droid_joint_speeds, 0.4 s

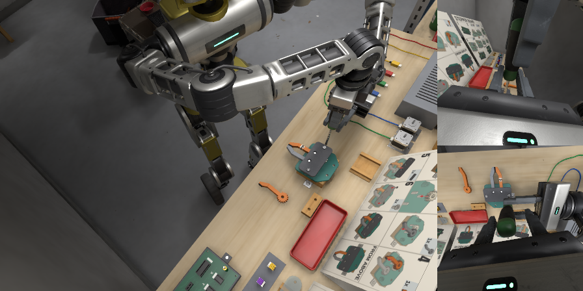R joints 107 -13 -95 67 -71 88 48, 397 145 244, 0 0 -100, -51 86 0, 61. L joints 62 76 -95 116 21 34 -138, 395 141 195, 35 -94 -1, -94 -35 0, 26. Torso joints 466. Base. Camera 661 -258 881, -49 14 -86, 50 85 -15

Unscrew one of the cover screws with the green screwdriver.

[-0.01, 0.00, 0.00, -0.01, 0.01, 0.01, -0.01, 1.00, 0.00, 0.00, 0.00, 0.00, 0.00, 0.00, 0.00, 0.99, 0.000, 0.000, 0.000, 0.000]
